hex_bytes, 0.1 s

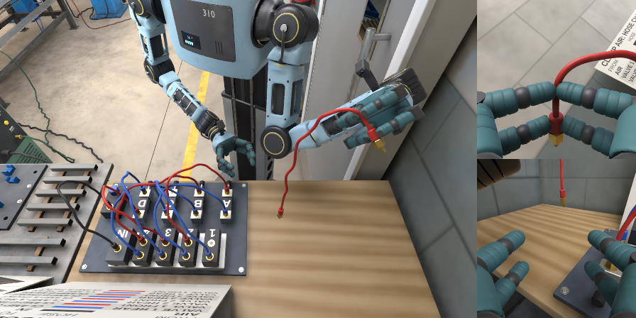R -27 653 527, 54 3 -84, -84 0 -54, 60, tips 19 -38 131, 19 38 131, -19 38 131, -19 -38 131. L 169 293 295, -63 -26 -73, -59 78 23, 0, tips 19 7 108, 19 -8 108, -19 -12 108, -19 11 108. Base. Camera 1591, -4 77 64, 100 6 0

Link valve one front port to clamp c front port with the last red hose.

80080080080080080076780080080080080080080080080080080080088789183D7238827B9FFF800800800800800800800800800800800800800800800
